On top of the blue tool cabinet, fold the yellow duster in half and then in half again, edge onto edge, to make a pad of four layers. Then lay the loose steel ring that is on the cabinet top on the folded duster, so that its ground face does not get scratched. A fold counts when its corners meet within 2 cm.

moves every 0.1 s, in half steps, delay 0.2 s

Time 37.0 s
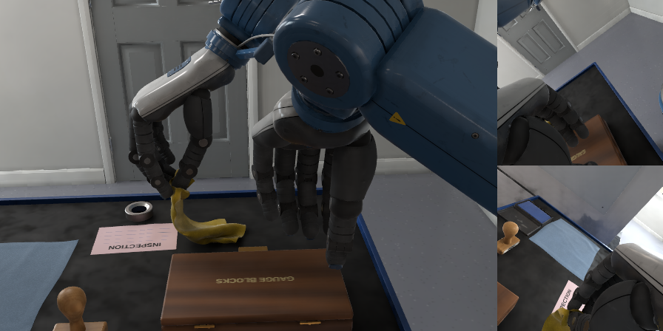C525 R472587423498600494401497490000t522562674i531580678m505576676r483574672l461576655e538537539 L521579374500600500507500400040t537456677i531392679m506399681r482402673l461401655e609568313

Lt523422441i505439466m501413470r495417476l486444480
Lt488439452i503469476m501443465r495430464l489451474
Lt483468474i501485485m501477480l495469476
Lt490491495i501495495m500494494l498486487
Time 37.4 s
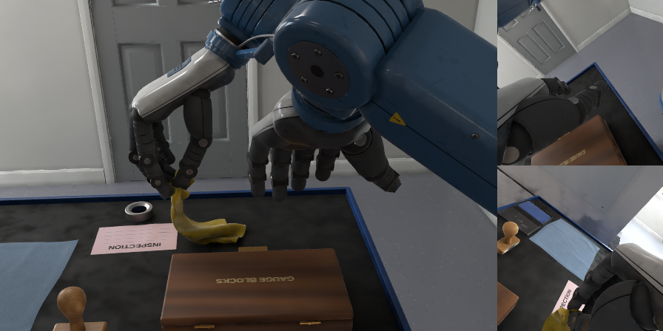C525 R472587424498600494401497490000t522562674i531580678m505576676r483574672l461576655e538537539 L521579374500600500507500400045t593365614i537303645m506293655r476310653l446342636e609568313

Lt495504508i502509509m500528520r501512510l500497497
Lt491517519i503521519m500610527r505578531l503527518
Lt480525522i502537527m501648471r509636495l515591517
Lt470525516i502528519m501609419r509621432l523612467
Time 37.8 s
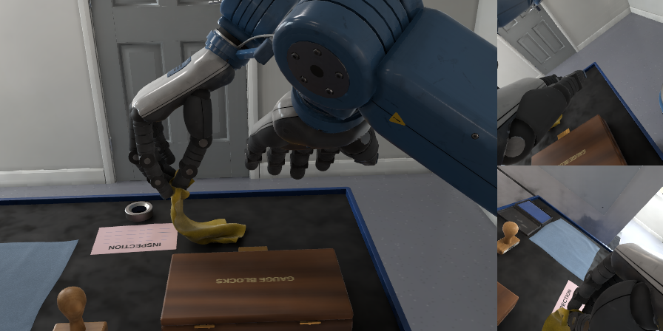C525 R472587423498600494401497490000t522562674i531580678m505576676r483574672l461576655e538537539 L521579374500600500507500400018t578362618i540310651m506335676r477328663l445337632e609568313

Lt476516510i501516509m501539429r499559419l517574435
Lt488507501i500510505r502508452l511519445
Lt496504500m500500491l503500482
Lt500503501m500498493r501498494l501500493
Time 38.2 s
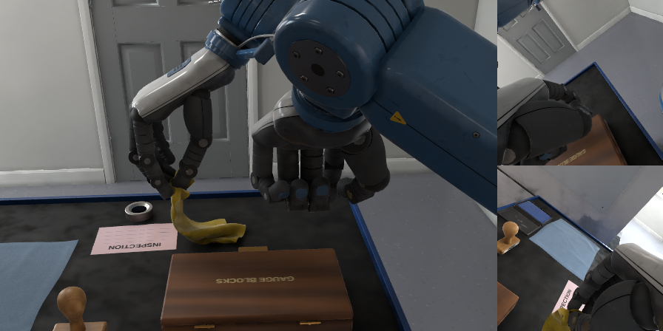C525 R472587423498600494401497490000t522562674i531580678m505576676r483574672l461576655e538537539 L521579374500600500507500400000t547386635i541339670m508445597r485448589l468447584e610568313

L505498509500494500500t500502500r500499497l500500497
L511500519500486500500
L515504531501476502500l501500499
L517506538503468501500l501500499
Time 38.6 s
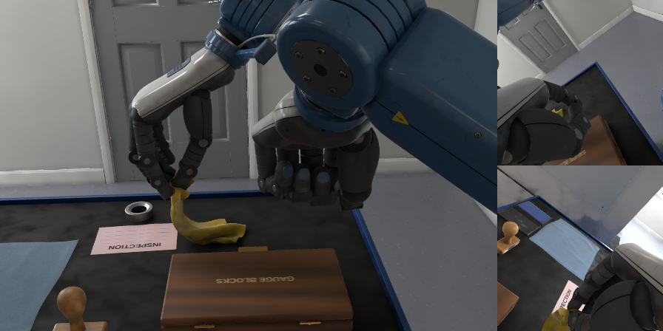C525 R472587423498600494401497490000t522562674i531580678m505576676r483574672l461576655e538537539 L522579375500600500512500401000t547389634i541344673m508443590r486446583l468447578e611569313

L520508544503464501500
L521508545502462503500
L521508545502462503500
L519508546504462502500
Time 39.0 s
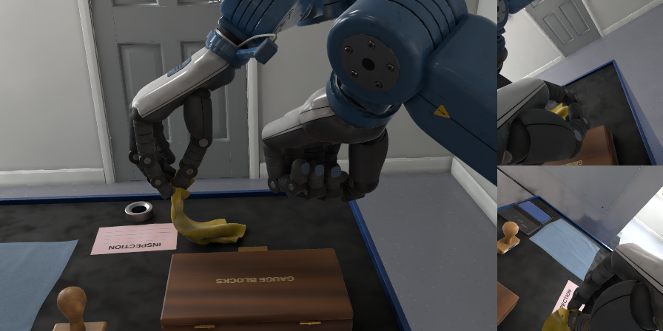C525 R472587424498600494401497490000t522562674i531580678m505576676r483574672l461576655e538537539 L525581384500600500537501407000t547389634i541344673m508443590r486446583l469447577e618572311

L516510548504462502500
L512510549502464503500e511530519
L506510552502464503500
L505512557502462503500
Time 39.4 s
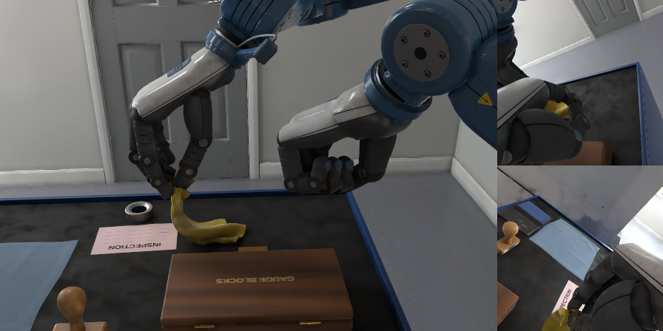C525 R472587423498600494401497490000t522562674i531580678m505576676r483574672l461576655e538537539 L528584394499600502562502422000t547389634i541344673m508443590r486446583l469447577e623576313

L501514559502462503500
L496514562500462504500
L490514563499464503500
L486514565499464503500
